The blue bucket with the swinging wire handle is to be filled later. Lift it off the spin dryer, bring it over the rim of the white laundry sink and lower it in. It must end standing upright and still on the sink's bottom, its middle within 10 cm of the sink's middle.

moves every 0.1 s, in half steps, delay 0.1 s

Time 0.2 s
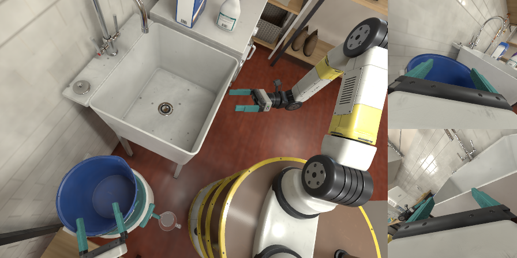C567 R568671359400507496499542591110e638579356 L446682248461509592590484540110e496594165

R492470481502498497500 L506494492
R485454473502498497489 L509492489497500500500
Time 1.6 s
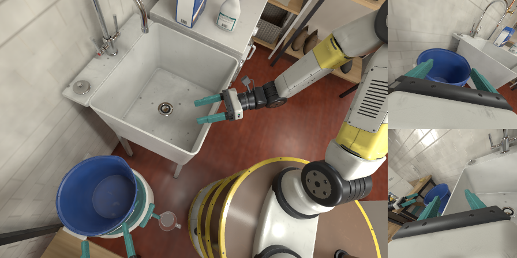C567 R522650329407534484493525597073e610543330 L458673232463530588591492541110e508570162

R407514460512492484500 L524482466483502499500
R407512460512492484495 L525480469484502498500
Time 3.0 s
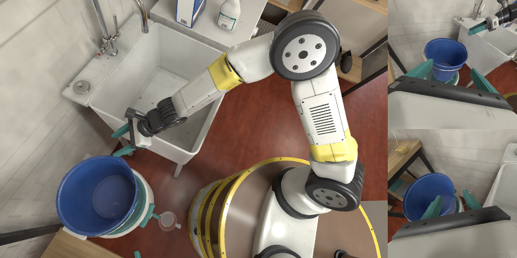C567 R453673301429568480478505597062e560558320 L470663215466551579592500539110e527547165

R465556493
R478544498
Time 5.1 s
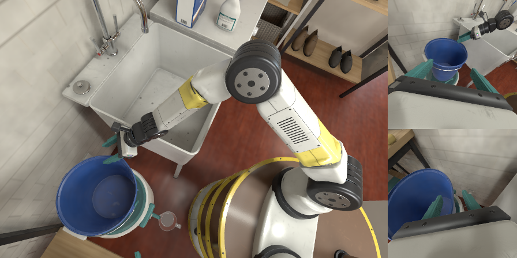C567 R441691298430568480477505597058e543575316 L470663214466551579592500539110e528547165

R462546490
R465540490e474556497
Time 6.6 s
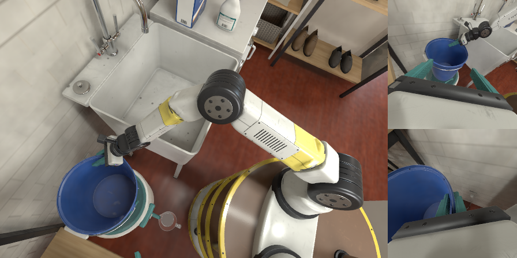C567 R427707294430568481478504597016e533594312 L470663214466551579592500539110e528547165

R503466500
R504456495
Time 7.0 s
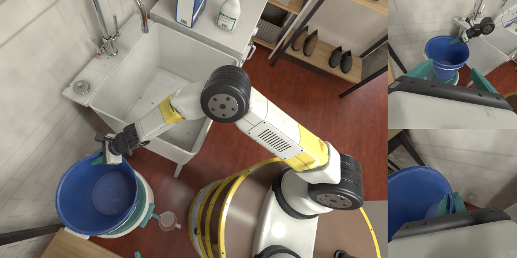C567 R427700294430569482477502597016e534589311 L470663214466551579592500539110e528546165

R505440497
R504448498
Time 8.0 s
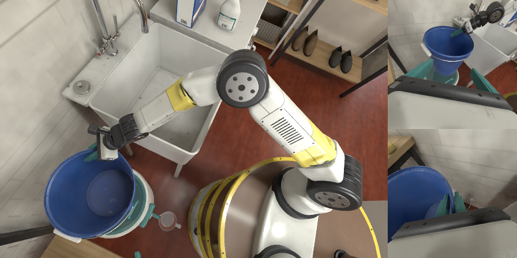C567 R427685294429568481477504597016e541580316 L470663214466551579592500539110e528547165

hold
hold
R507500495
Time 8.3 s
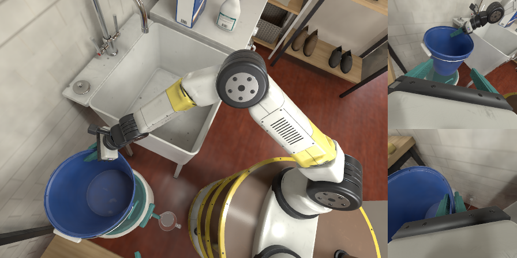C567 R427685294429568481477504597016e541580316 L470663214466551579592500539110e528547165

R508500493
hold
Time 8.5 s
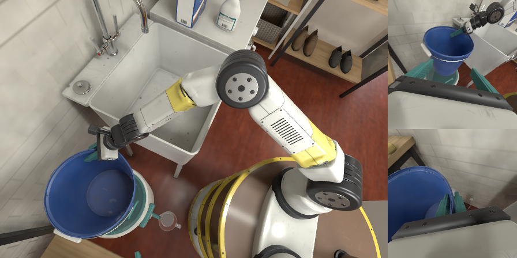C567 R427686294429568481477504597016e541580316 L470663214466551579592500539110e528546165

hold
hold
R507488498
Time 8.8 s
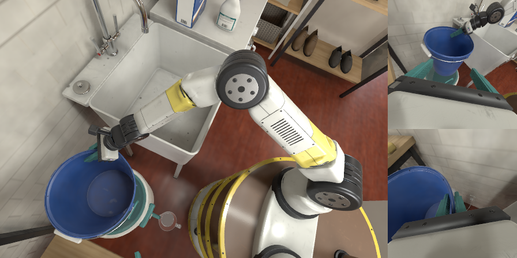C567 R427686294429568481477504597016e540580316 L470663214466551579592500539110e528546165

R510474497
R512456501494500498500
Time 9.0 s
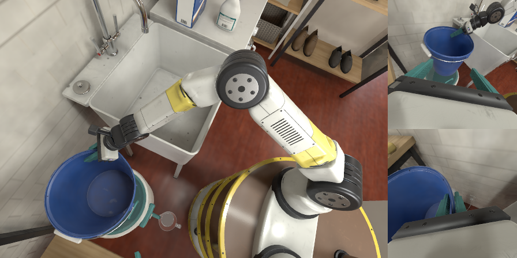C567 R427684294429568481477504597016e542578316 L470663214466551579592500539110e528546165

R513442506
R517426508
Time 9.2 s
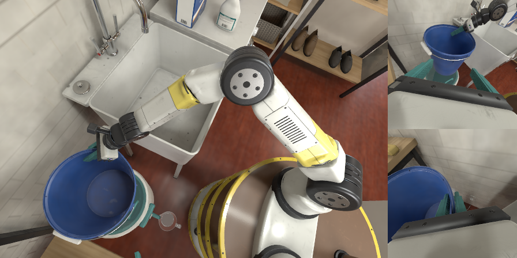C567 R428681294430569480477504597016e543578318 L470663214466551579592500539110e528547165

R521412506493502499500e541466525
R521400509e548466530
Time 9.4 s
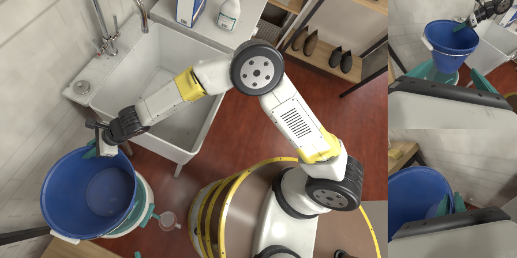C567 R429674295430569480477505597016e548575322 L470663214466551579592500539110e528547165

R522392507493500499500e553478539
R520390513e553482539
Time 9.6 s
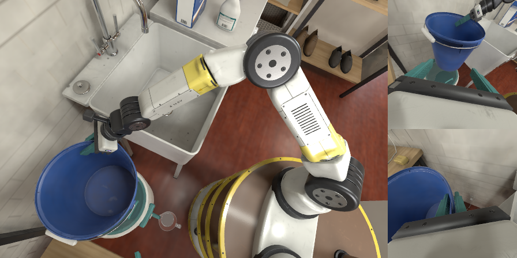C567 R432663295431569479477506597016e553569324 L470663214466551579592500539110e528547165

R520390513493502499500e548482533
R524394519e547480527
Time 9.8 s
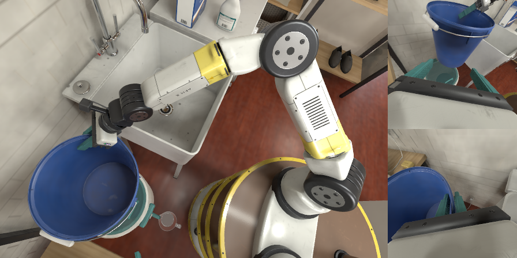C567 R434652297431569479477507597017e559566327 L470663214466551579592500539110e528547165

R527396527e549482526
R534400537e553484527
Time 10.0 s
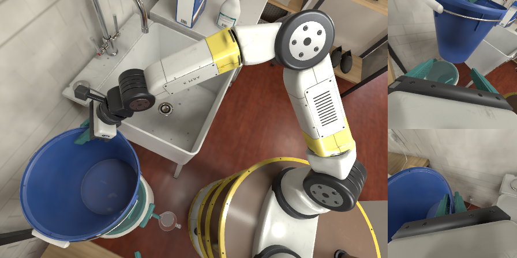C567 R436640299432570478478508597017e565563330 L470663214466551579592500539110e528547165

R541408548e556486529
R547422560e559492531
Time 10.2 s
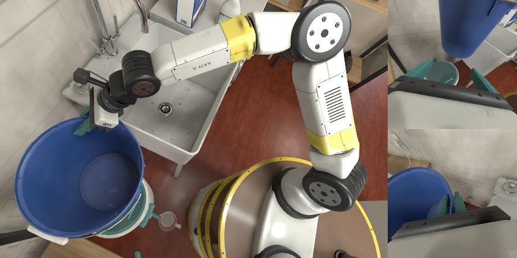C567 R439630303432570478477508597017e571560332 L470663214466551579592500539110e528547165

R551432571e560498534
R556448577e561504536
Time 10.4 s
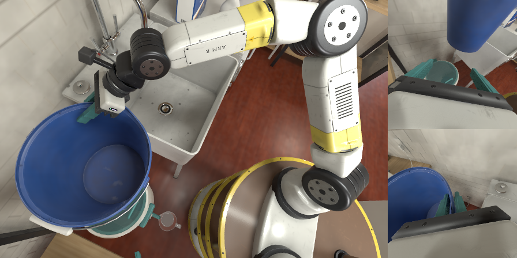C567 R444621309431569478477508597017e578558335 L470663214466551579592500539110e528547165

R560462583e560510537
R560476588e559518539
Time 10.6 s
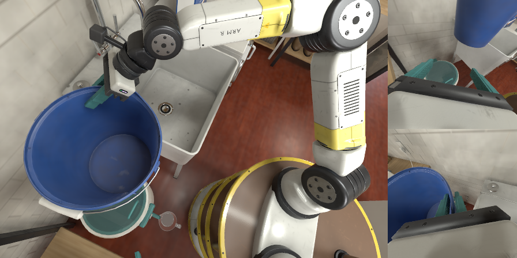C567 R450615317431569478477508597017e585558338 L470663214466551579592500539110e528547165

R561486591e557524537
R563494591e558532543
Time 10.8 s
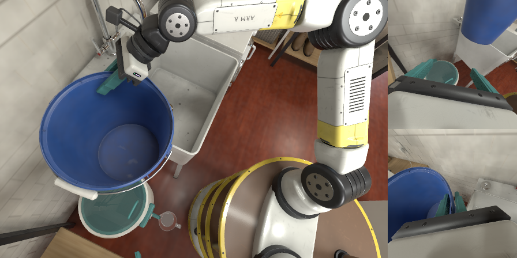C567 R458612329431569478477508597017e595560344 L470663215466551579592500539110e528547165

R565498589496506499500e559538541
R566500590496510499500e560532534
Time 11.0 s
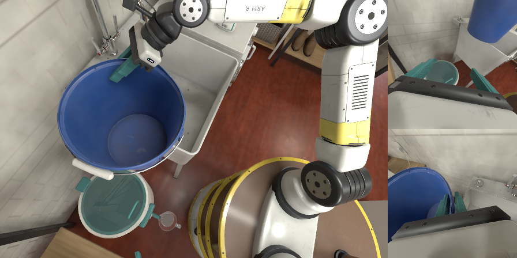C567 R465612338431569479478508597017e602563348 L470663215466551579592500539110e528547165

R565500589497510500500e557524525
R566498588497510500500e555520518
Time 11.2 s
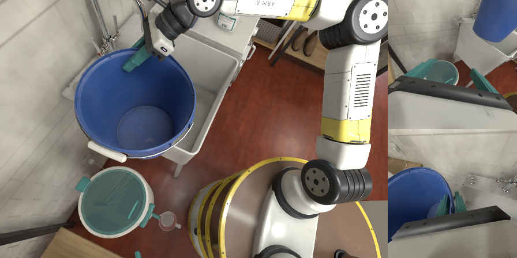C567 R470612346431569481481508598017e606564349 L470663215466551579592500539110e528547165

R567498586496510499500
R569500587496510499500
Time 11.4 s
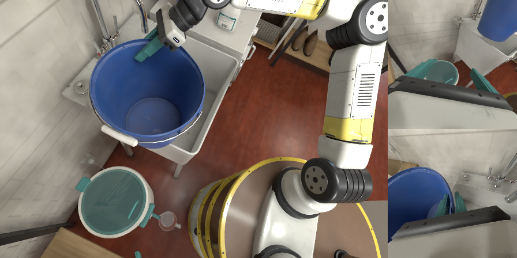C567 R477612356430569484484507598017e612566351 L470663215466551579592500539110e528547165

R567502586494512501500
R567510583494512501500
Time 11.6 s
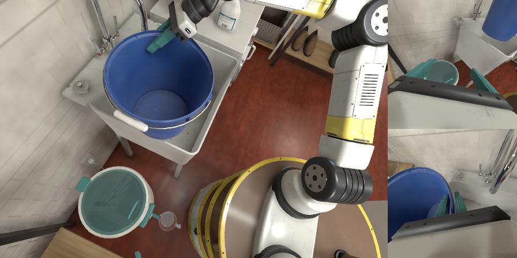C567 R485612365430570486487507599017e618568352 L470663215466551579592500539110e528547165

R565518582497512500500
R564530581497512500500
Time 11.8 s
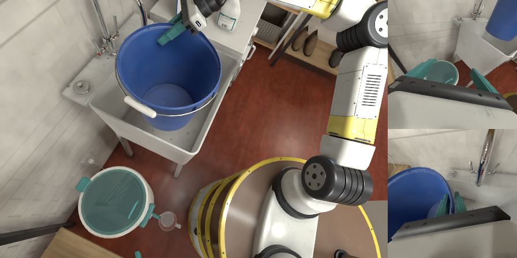C567 R492614375429569488492508599017e624570353 L470663215466551579592500539110e528547165

R560542575496512499500
R553560565496514499500
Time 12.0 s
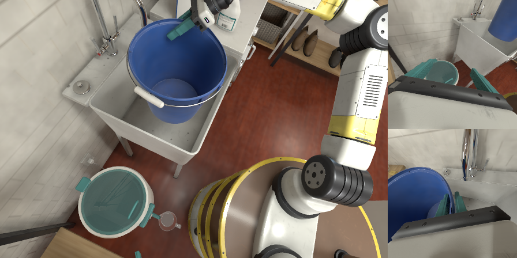C567 R499617384428569492496507600017e629573354 L470663215466551579592500539110e528547165

R546578552497514500500
R534590537497512500500e523530510
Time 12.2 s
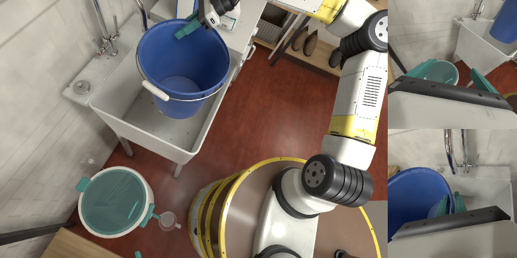C567 R504624392428569495501508600017e633576355 L470663215466551579592500539110e528547165

R525596527496510499500e509532512
R516598525494510498500e500538516
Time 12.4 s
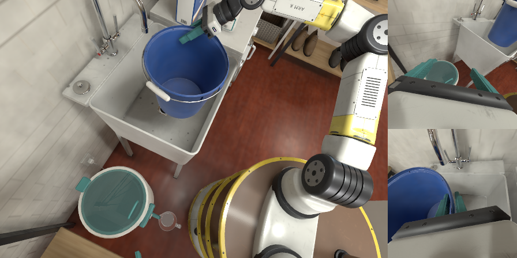C567 R508634396427569500506507600017e636579356 L470662215466551579592500539110e528547165

R512600527494510498500e494546521
R501598531496510499500e484552523
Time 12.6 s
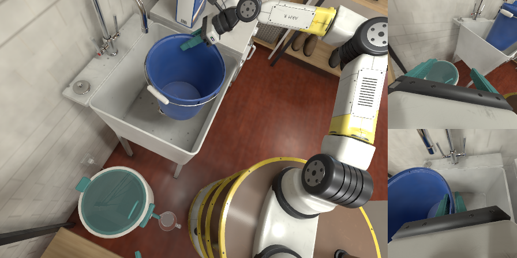C567 R510648400428569503511508599017e636585359 L470663215466551579592500539110e528547165

R493596535496510499500e474558523
R485592539496508499500e466564524
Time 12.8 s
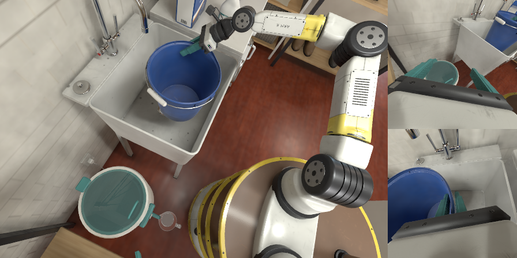C567 R510656403428569505514507599017e635588360 L470662215466551579592500539110e528547165

R479590539496506499500e459568523
R478586534497506500500e461570520
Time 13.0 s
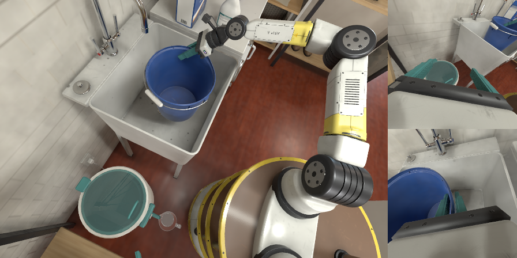C567 R508667408429570507518508598017e632594362 L470663215466551579592500539110e528547165

R482582526497504500500e468572515
R488574516e474568513
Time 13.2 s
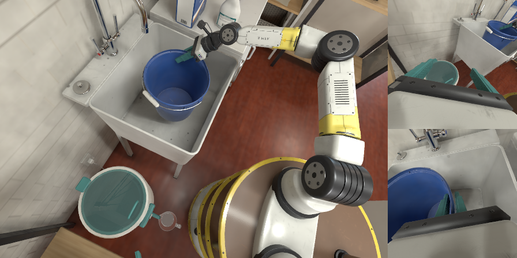C567 R506677412429570509520507598017e627601365 L470663215466551579592500539110e528547165

R491568508e481562508
R496558505e486554504
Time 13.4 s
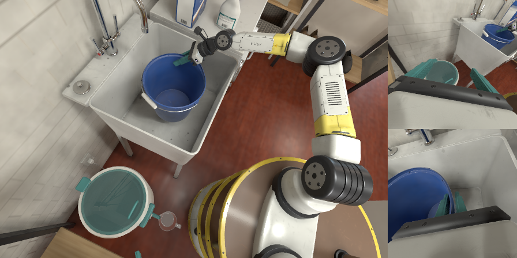C567 R504686414429570510520507598017e624608366 L470663215466551579592500539110e528547165

R498550499e490548503
R500540497
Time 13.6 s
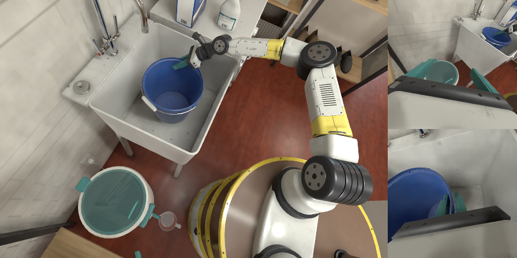C567 R503693415429570510520507598017e623614366 L470662215466551579592500539110e528547165

R501532496
R502522497
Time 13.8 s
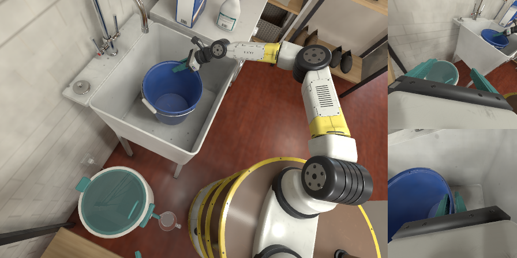C567 R503698415429570510520507598017e622618367 L470662215466551579592500539110e528547165

R504516495
R502512497
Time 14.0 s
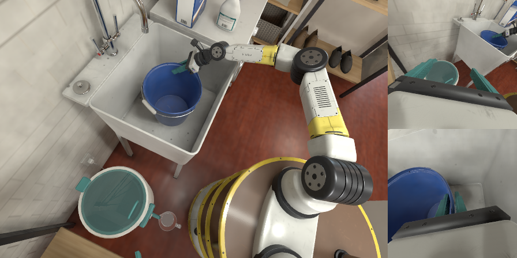C567 R503702415429570509520508598017e622621367 L470662215466551579592500539110e528547165

R501508498
hold
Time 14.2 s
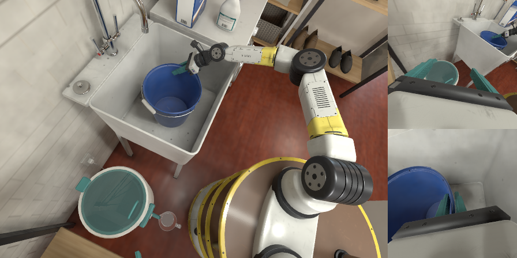C567 R503703415429570509520508598016e622621367 L470662215466551579592500539110e528547165

R502502497
hold
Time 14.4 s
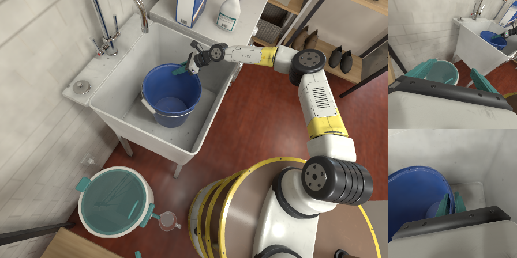C567 R503703415429570509520508598016e621622367 L470662215466551579592500539110e528547165

hold
R501504498500500503540
R502502497500500503540
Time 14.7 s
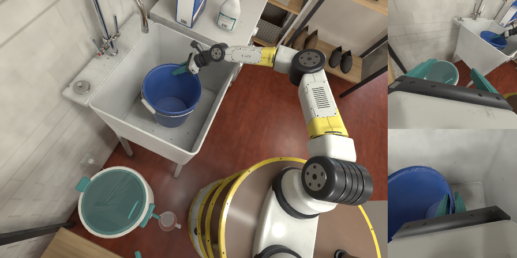C567 R503703415429570509520508598016e621621367 L470663215466551579592500539110e528547165

R504502495499500502540
R505500497499500502540
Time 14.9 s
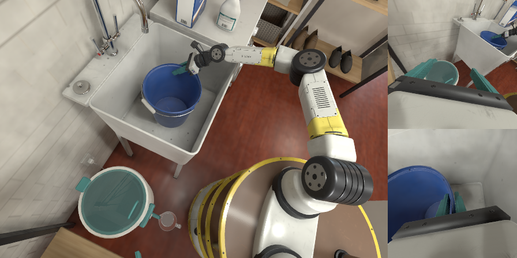C567 R503703415429569510520507598016e622621367 L470663215466551579592500539110e528547165

R505500497499500502540
R505494497499500502525
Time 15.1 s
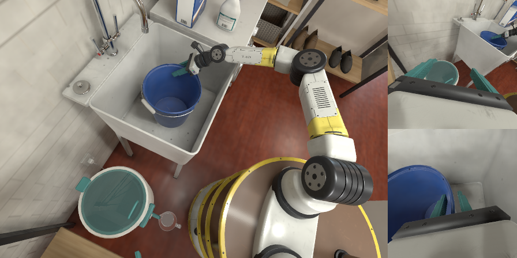C567 R504703415429569510520507598054e622622367 L470663215466551579592500539110e528547165

R509488495
R517478495
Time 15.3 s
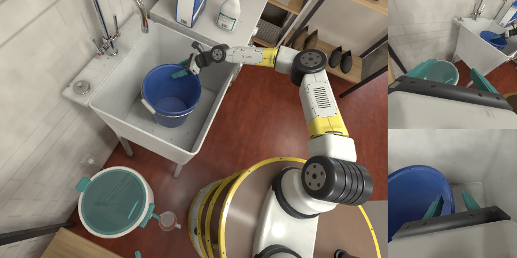C567 R504703415428569510520507598056e623622367 L470663215466551579592500539110e528547165

R528462497
R541448494
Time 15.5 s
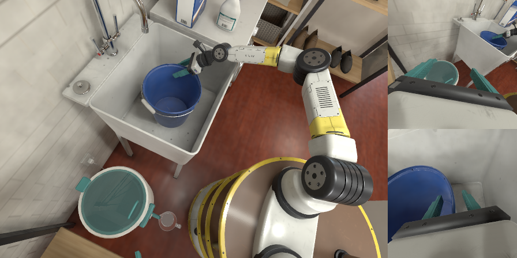C567 R506700414428569510520507598057e625620366 L470663215466551579592500539110e528547165

R552434492
R557422492
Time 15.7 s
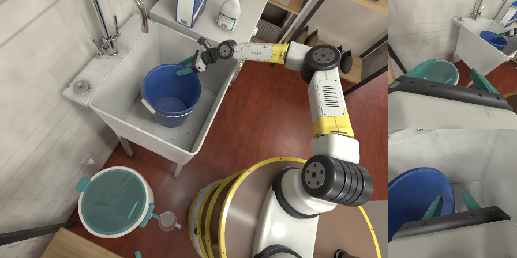C567 R511694414428569510520507598057e629615366 L470662215466551579592500539110e528547165

R553412491502498501500
R545404492503496505500
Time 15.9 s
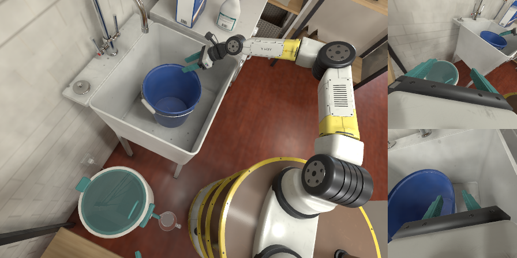C567 R518685413428569510520507598057e636609364 L470662215466551579592500539110e528547165

R533400493508494509500
R524400496510492510500e545474482
